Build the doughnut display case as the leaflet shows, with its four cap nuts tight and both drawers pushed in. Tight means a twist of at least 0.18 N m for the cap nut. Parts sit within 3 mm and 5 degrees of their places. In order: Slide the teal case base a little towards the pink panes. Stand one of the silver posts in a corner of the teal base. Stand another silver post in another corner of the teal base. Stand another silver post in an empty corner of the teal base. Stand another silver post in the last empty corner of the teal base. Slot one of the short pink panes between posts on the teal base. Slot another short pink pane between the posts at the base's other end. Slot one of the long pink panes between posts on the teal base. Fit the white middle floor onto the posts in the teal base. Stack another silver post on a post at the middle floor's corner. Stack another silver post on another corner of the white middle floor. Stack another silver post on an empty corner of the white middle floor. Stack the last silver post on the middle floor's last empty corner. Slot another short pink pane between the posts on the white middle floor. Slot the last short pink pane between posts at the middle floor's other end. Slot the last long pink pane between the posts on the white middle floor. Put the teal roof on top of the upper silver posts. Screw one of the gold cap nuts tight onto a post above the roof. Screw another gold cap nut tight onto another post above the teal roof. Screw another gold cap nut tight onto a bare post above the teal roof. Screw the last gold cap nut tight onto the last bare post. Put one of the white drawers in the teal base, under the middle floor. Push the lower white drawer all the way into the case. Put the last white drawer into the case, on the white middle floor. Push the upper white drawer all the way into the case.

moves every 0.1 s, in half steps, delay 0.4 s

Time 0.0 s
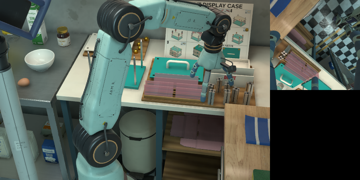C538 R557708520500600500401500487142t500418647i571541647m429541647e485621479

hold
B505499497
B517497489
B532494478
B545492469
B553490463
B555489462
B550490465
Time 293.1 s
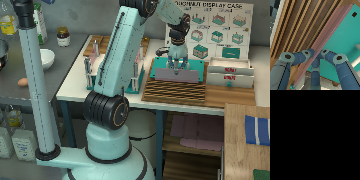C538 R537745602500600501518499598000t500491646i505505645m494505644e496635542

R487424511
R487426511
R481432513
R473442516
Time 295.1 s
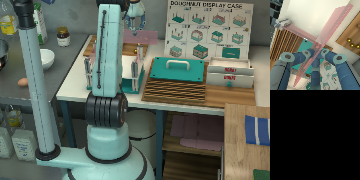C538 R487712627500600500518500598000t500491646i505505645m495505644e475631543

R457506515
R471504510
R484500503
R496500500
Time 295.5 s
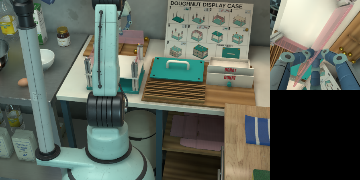C538 R473713631501600500518500598000t500491646i505505645m495505644e470633546

hold
hold
R502504506
R503508512498500502500
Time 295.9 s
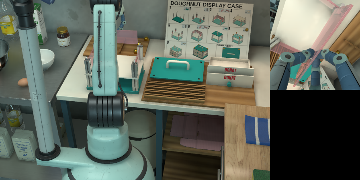C538 R468714632501600500518500598000t500491646i505505645m495505644e469633547

R503514520
R504518524498500502500
R503514520
R503508512
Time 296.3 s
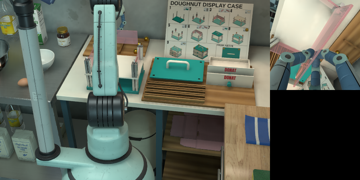C538 R469715633500600500518501598000t500491646i505505645m495505644e469635549

R502504504500500500500
hold
hold
hold
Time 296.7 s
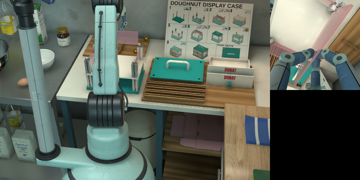C538 R470718637499600498518502598000t500491646i505505645m495505644e469638553

hold
R498500500498500500500
hold
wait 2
R500502500
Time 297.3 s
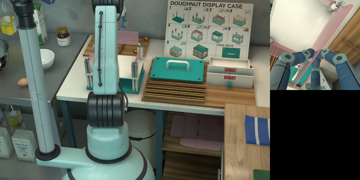C538 R470718638499600498518502598000t500491646i505505645m495505644e470639554

R500506500
R500506500
R500506500
R500506500
R500506500
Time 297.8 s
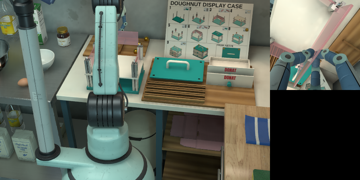C538 R469719638499600498518503598000t500491646i505505645m495505644e469639554

R500506500
R500506500
R500506500
R502506500
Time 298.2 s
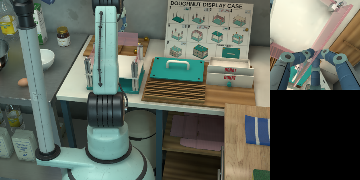C538 R469720638499600498518503598000t500491646i505505645m495505644e469639554

R502506500
R500500500
R502498500
hold
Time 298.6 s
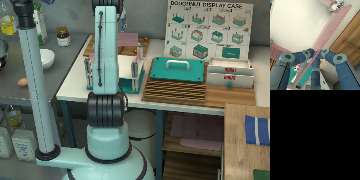C538 R469721638499600498518503598000t500491646i505505645m495505644e469640554

hold
hold
hold
hold
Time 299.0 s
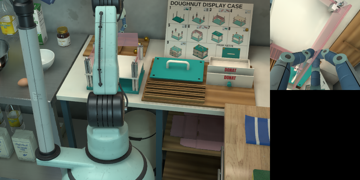C538 R469721638499600498518503598000t500491646i505505645m495505644e469640554

R502498500
R500496500
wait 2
R500500500
R500502500500500502500
R502504500500500504500
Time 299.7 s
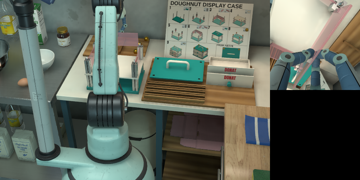C538 R469721638499600498518503598000t500491646i505505645m495505644e469639554

R502504500
R502504500500500502500
R502504498500500504500
hold
R502502500500500502500
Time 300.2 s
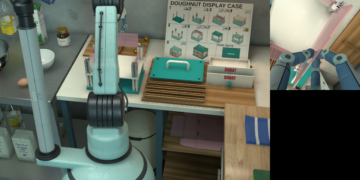C538 R469721638497600498518503598000t500491646i505505645m495505644e470640554

R502502500500500502500
R502502498500500502500
R502502498500500502500
hold
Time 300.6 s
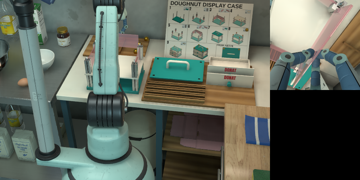C538 R470722638495600498518503598000t500491646i505505645m495505644e470640554

hold
hold
R498500500500500498500
R498502500
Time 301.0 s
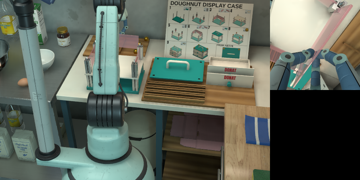C538 R470722637494600498518503598000t500491646i505505645m495505644e471639554

R498502502500500496500
R498502502500500496500
R498506500500500496500
R498510500
R500510500
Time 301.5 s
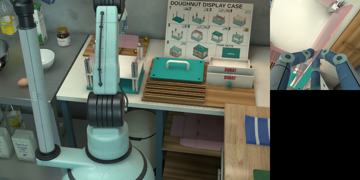C538 R470723637495600498518503598000t500491646i505505645m495505644e470640554

R500512500
R500512500
R500510500
R500510500
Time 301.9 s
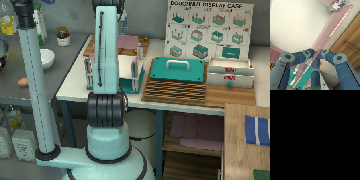C538 R469724638497600498518503598000t500491646i505505645m495505644e470640555

R500512500
R500512500
R500512500
R500512500
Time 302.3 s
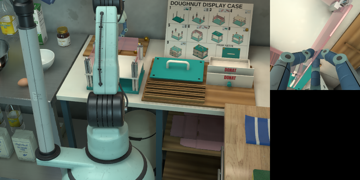C538 R469727638497600498518503598000t500491646i505505645m495505644e470641556

R500510500
R500510500
R500512500
R500512500
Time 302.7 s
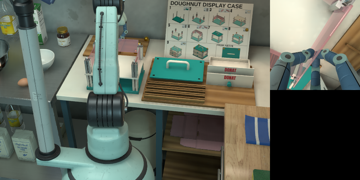C538 R469730638497600498518503598000t500491646i505505645m495505644e470641556

R502512500
R502512500
R500510500
R500510500
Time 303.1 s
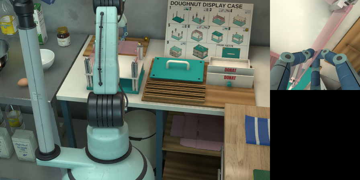C538 R469732638497600498518503598000t500491646i505505645m495505644e470642557

R500510500
R500512500
R500512500
R500510498
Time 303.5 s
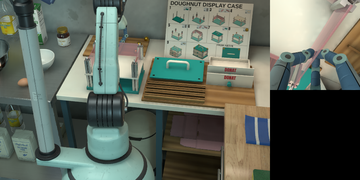C538 R470734638497600498518503598000t500491646i505505645m495505644e470642557

R500510498
R500510500
R500500500
hold
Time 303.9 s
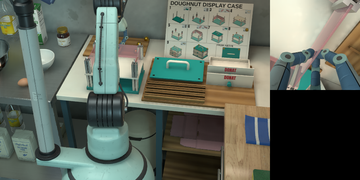C538 R470737638497600498518503598000t500491646i504505645m495505644e470643558

R500500500
hold
hold
hold
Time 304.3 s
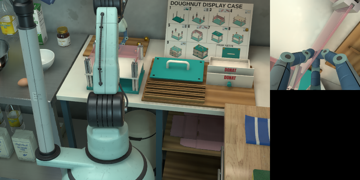C538 R470737638497600498518503598000t500491645i504505645m495505644e470643558

Rt500514492i484489488m515490489
Rt500501499i498499499m502499499
Rt500498500i502501500m499501500
Rt500497500i503502500m497502500
Rt500492500i509505500m492504501
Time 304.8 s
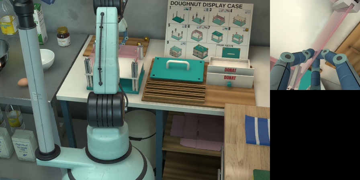C538 R470737638497600498518503598000t500491646i505505645m495505644e470643558

Rt500490500i509504500m492503501
Rt500493501i508503501m493503502
Ri505501501m495501502
Rm497501501
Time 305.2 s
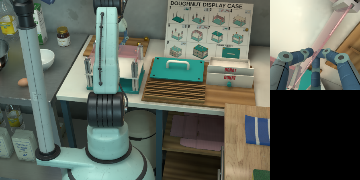C538 R470737638497600498518503598009t500486646i509507646m491507644e470643558

Rt500501500
Ri501500500
Rm499500500
hold
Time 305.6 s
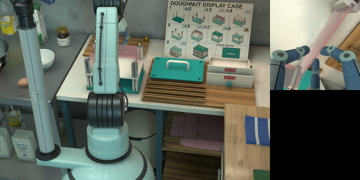C538 R470737638497600498518503598024t500479647i517510646m484510647e470643558

R498494500
R498478500
R500460500502502498500
R502444500504502496500
R512444497t500499500i501501500m499501500
R532458492
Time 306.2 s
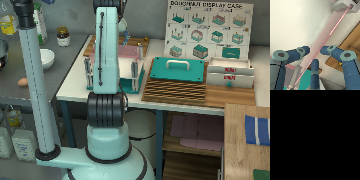C538 R469735638497600498518502598024t500480647i517510646m482510647e470642557

R549480489500500498500t500497500i503501500m498501500
R563492486i502501500m498501500
R569498483t500496500i503502500m497502500
R571500483
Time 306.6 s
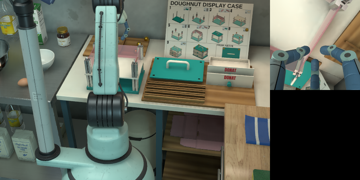C538 R473724637499600500519500598026t500479647i518511646m482511647e471639553

R571502483t500497500i503502500m497502500
R571502483
R571500481t500497500i503502500m497502500
R571500481i502501500m498501500
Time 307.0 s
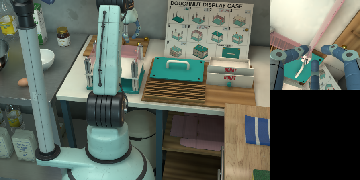C538 R487723634500600500518500598033t500475647i521512646m479512647e476637551

R573502483t500497500i503502500m497502500
R571504485i502501500m498501500
R567512488t500498500i502501500m498501500
R563524488
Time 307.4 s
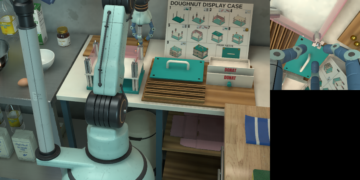C538 R502723630500600500519500598040t500472647i524514647m476514647e481636549

R558538492t500498500i502501500m498501500
R556546494
R556548494
R556548494
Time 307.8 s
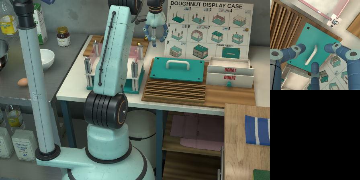C538 R517726627500600500519500598045t500469647i526515647m474515647e487638549

R554548498t500499500i501500500m499500500
R550548503
R543550513
R534548530
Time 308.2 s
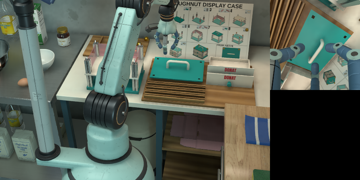C538 R529737625499600500519500598048t500468647i528516647m472516647e494643553

R524546534
R514548527
R505542516
R500534506
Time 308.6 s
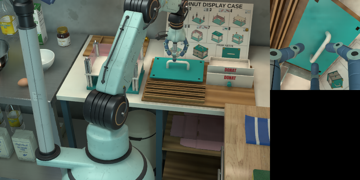C538 R539747629500600500519501598049t500467647i528516647m472516647e500652558

R500522502
R500510500
hold
hold
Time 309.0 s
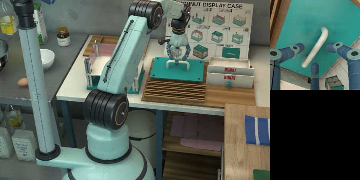C538 R541756633500600500519500598049t500467647i528516647m472516647e503659562

R502498500t500505500i496498500m504498500
R504498498t500506500m505498500
Rt500506500i495498500m505498500
Rt500506500i495498500m505497500
Rt500506500i496497500m504497500
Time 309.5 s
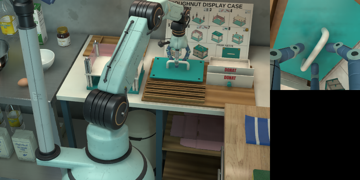C538 R541757633500600500519500598049t500467647i528516647m472516647e503660563

Rt500506500i496497500m504497500
Rt500506500i496497500m505497500
Rt500506500i495497500m505497500
Rt500506500i495497500m505497500
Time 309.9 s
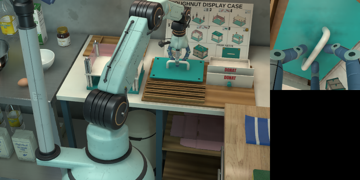C538 R541757632500600500519500598035t500476647i522513647m478513647e503660562

Rt500506500i495497500m505497500
Rt500501499i495497499m506497499
Rt500500499i494496499m506496499
Ri494496499m506495499
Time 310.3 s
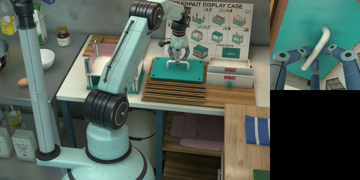C538 R541757632500600500519500598022t500483647i518510647m483510647e503660562

Ri494496499m506496499
Ri494496499m506495499
Ri494496499m506495499
Ri494495499m507495499
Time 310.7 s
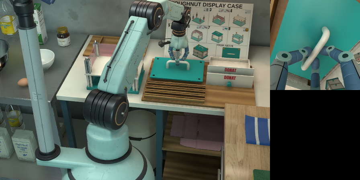C538 R541757632500600500519500598017t500483647i514509647m487509648e503660562

Ri494495499
Rt500508496i491493494m510493493
Rt500521489i477485481m524484480
R500496500t500531480i466479465m535478464
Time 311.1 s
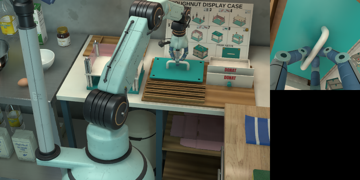C538 R541757632500600500519500598011t500482647i510507648m491507648e503660562

R500484502t500534477i465478462m536478461
R500472500t500533478
R497462490i466480465m535479463
R493456478
